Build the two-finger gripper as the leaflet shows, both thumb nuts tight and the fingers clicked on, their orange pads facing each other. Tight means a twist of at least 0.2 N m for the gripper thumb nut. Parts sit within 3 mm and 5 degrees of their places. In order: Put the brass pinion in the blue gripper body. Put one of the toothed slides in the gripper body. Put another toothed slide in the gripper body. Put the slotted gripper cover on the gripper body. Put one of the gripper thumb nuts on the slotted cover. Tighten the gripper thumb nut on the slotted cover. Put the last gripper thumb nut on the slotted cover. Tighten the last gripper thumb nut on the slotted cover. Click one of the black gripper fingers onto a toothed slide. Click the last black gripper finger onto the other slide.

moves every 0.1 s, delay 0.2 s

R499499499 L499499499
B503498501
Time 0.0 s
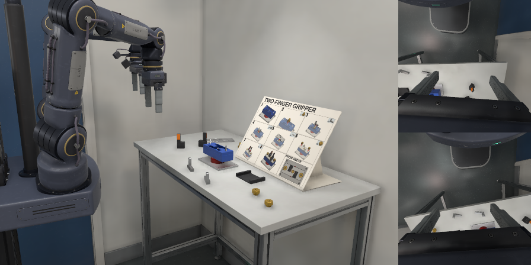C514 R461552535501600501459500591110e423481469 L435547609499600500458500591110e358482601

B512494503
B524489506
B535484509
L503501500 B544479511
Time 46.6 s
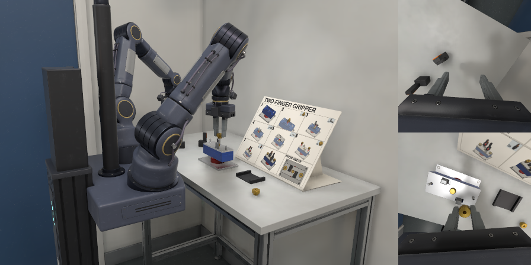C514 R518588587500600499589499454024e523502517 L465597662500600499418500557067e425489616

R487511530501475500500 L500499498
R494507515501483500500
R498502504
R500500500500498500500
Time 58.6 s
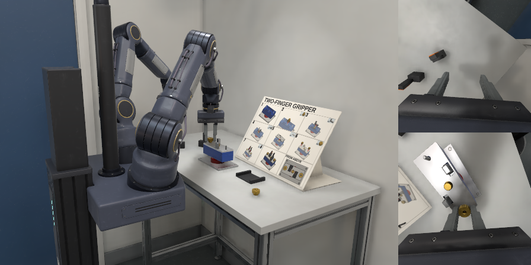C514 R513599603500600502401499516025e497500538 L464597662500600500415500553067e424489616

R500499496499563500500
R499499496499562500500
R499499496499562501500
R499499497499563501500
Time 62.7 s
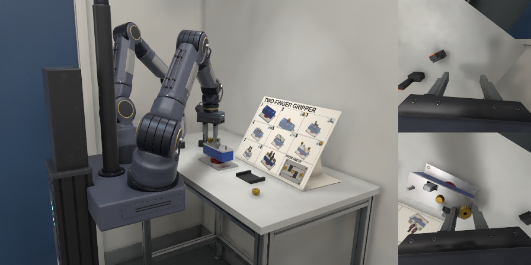C514 R513599602500600501404500528032e496500538 L464597662500600500415500553067e424489616

R499500498500439500500e520505495
R499499499500439500500e520506496
R500499499500439500500e519507496
R500500499500438500500
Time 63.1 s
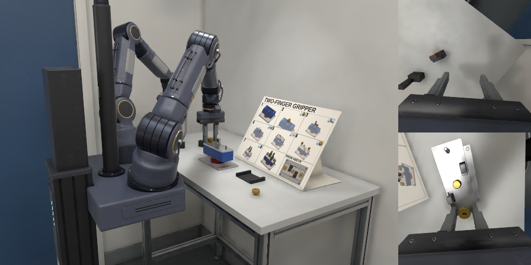C514 R513599603500600501417500444032e504501535 L464597662500600500415500553067e424489616

R500499498500438500500
R499499498500439500500
R499500499500439500500
R499500499500439500500
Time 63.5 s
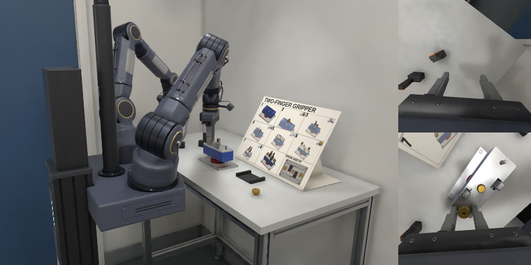C514 R513599604499600500490500400032e512504533 L464597662500600500415500553067e424489616

R500499499500439500500
R500499498500438500500
R500499499500439500500
R500500498500438500500
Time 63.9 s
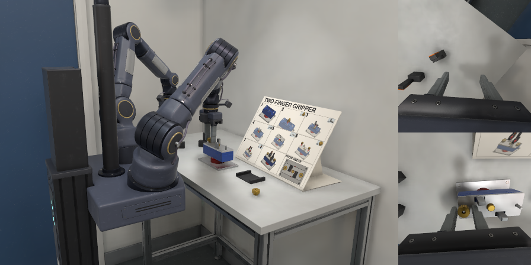C514 R512599604500600499570499428032e519509532 L464597662500600500415500553067e424489616

R500500499500442500468
R499500498500463501500
hold
R500499499500498500500
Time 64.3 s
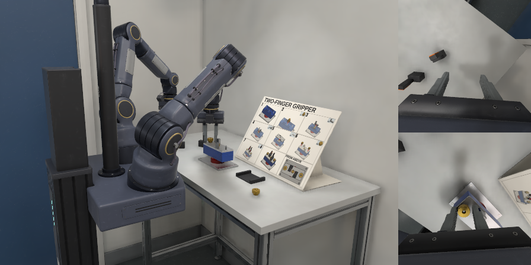C514 R511599604500600499600500496025e524513531 L464597662500600500415500553067e424489616

R500499499500504500500
R500499499500525500500
R500499499500547500500
R500499499500558500500
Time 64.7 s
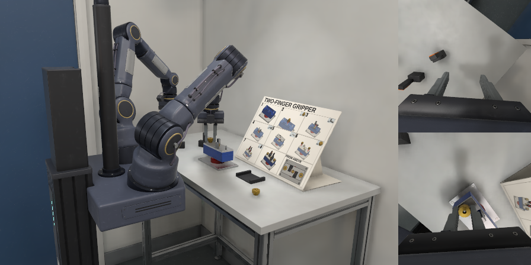C514 R511599604500600499599500485024e524513531 L464597662500600500415500553067e424489616

R500499499500562500500
R501499499500562499500
R501499499500561499500
R501499498500561499500
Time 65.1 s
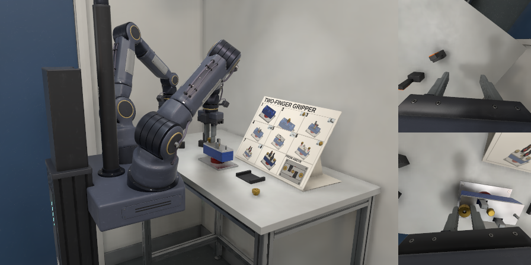C514 R511599604499600499553500415024e518508532 L464597662500600500415500553067e424489616

R502499498500562499500
R502499497500562500500
R502499497500562500500
R502499496499562500500
